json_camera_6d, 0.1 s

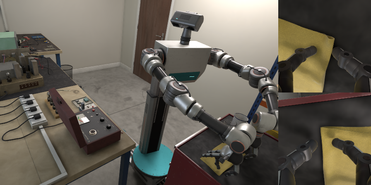R 400 370 868, -14 85 51, -60 -49 64, 24, tips 0 -21 145, 23 101 130, 0 20 147, -23 100 132. L 554 330 977, -14 85 51, 60 48 -64, 24, tips 0 22 145, 23 -102 130, 0 -20 147, -23 -101 130. Base. Camera 1682, 11 -87 -48
{"right": {"position": [0.400, 0.370, 0.868], "rotation": [-0.789, 0.214, -0.576, -0.598, -0.488, 0.636], "gripper": 0.024, "thumb": [0.000, -0.021, 0.145], "index": [0.023, 0.101, 0.130], "middle": [0.000, 0.020, 0.147], "ring": [-0.023, 0.100, 0.132]}, "left": {"position": [0.554, 0.330, 0.977], "rotation": [0.789, -0.220, 0.573, 0.599, 0.485, -0.638], "gripper": 0.024, "thumb": [0.000, 0.022, 0.145], "index": [0.023, -0.102, 0.130], "middle": [0.000, -0.020, 0.147], "ring": [-0.023, -0.101, 0.130]}, "base": [0.000, 0.000, 0.000]}

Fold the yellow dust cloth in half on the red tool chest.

{"right": {"position": [0.402, 0.361, 0.863], "rotation": [-0.788, 0.214, -0.577, -0.598, -0.486, 0.637], "gripper": 0.031, "thumb": [0.000, -0.025, 0.145], "index": [0.023, 0.102, 0.129], "middle": [0.000, 0.024, 0.147], "ring": [-0.023, 0.102, 0.129]}, "left": {"position": [0.555, 0.320, 0.972], "rotation": [0.789, -0.220, 0.573, 0.599, 0.483, -0.639], "gripper": 0.036, "thumb": [0.000, 0.030, 0.145], "index": [0.023, -0.103, 0.129], "middle": [0.000, -0.028, 0.147], "ring": [-0.023, -0.102, 0.129]}, "base": [0.000, 0.000, 0.000]}
